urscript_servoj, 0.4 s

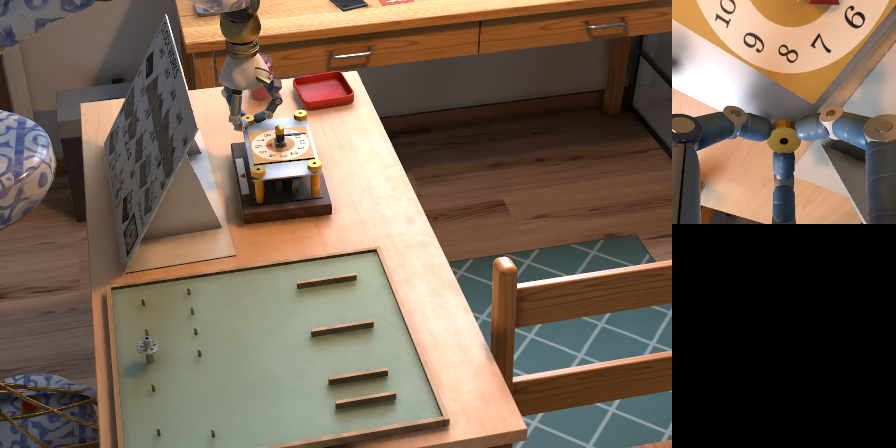R joints 10 59 43 83 -44 57 -137, 582 152 86, 0 0 -100, -100 -3 0, 21, tips 0 -19 132, 16 9 133, -15 9 133. Torso joints 582. Base. Camera 427 -1663 1183, 14 79 -59, 98 -19 -2
servoj([0.1759, 1.0229, 0.7521, 1.4420, -0.7725, 0.9869, -2.3994])
rq_move(218)
set_thumb([0.000, -0.019, 0.132])
set_index([0.016, 0.009, 0.133])
set_middle([-0.015, 0.009, 0.133])
set_torso([0.582])
set_base([0.000, 0.000, 0.0000])

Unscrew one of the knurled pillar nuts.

servoj([0.0917, 0.9613, 0.5964, 1.4473, -0.6146, 0.9226, -1.6259])
rq_move(205)
set_thumb([0.000, -0.024, 0.131])
set_index([0.020, 0.012, 0.132])
set_middle([-0.020, 0.012, 0.132])
set_base([0.000, 0.000, -0.0001])
